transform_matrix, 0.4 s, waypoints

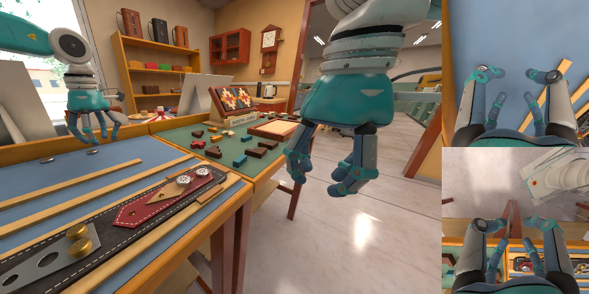R 366 -84 944, 0 0 -100, -28 96 0, 40, tips 0 -27 123, 27 0 123, 0 27 123, -27 0 123. L 487 429 924, 0 0 -100, 52 -85 0, 49, tips 0 31 123, 31 0 123, 0 -31 124, -31 0 123. Base. Camera 168 18 1059, 91 18 -38, 19 -98 0
right matrix: -0.961 -0.275 0.003 0.366 -0.275 0.961 0.001 -0.084 -0.003 0.000 -1.000 0.944; gripper: 0.040; thumb: 0.000 -0.027 0.123; index: 0.027 0.000 0.123; middle: 0.000 0.027 0.123; ring: -0.027 0.000 0.123
left matrix: 0.852 0.524 -0.003 0.487 0.524 -0.852 -0.005 0.429 -0.005 0.003 -1.000 0.924; gripper: 0.049; thumb: 0.000 0.031 0.123; index: 0.031 0.000 0.123; middle: 0.000 -0.031 0.124; ring: -0.031 0.000 0.123
base: 0.000 0.000 0.000

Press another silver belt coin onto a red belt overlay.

right matrix: -0.961 -0.275 0.003 0.367 -0.275 0.961 0.001 -0.084 -0.003 0.000 -1.000 0.944; gripper: 0.041; thumb: 0.000 -0.027 0.124; middle: 0.000 0.028 0.123
left matrix: 0.964 0.266 0.000 0.508 0.266 -0.964 -0.005 0.494 -0.001 0.004 -1.000 0.918; thumb: 0.000 0.032 0.123; index: 0.032 0.000 0.123; middle: 0.000 -0.032 0.124
